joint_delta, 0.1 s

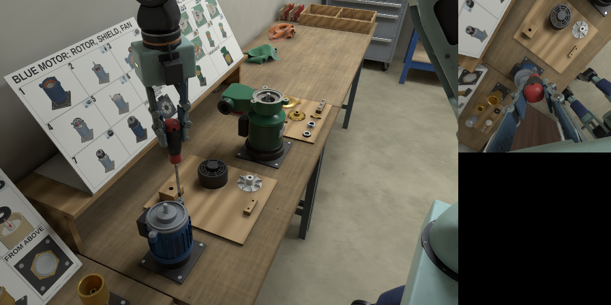R joints 10 33 31 76 -17 75 -128, 578 94 318, 1 0 -100, -51 -86 -1, 31. Torso joints 380. Camera 167 527 719, 43 -67 -61, -84 -54 -1

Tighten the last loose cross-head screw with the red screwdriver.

R538515563498464509223470
